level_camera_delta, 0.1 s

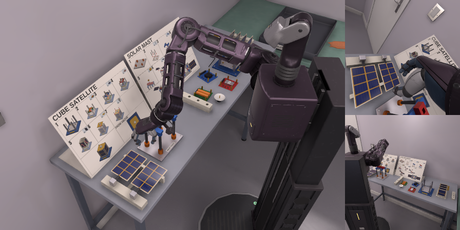R -100 920 762, 1 100 0, -100 1 -4, 36, tips 13 15 104, 20 64 105, 5 63 105, -8 34 56, -18 33 50. Base. Camera 1099, 0 71 70, 100 0 0

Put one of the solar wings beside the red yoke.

R491510473500479501499t501500500i500500500m500499500r500500500l500500499 B500500500
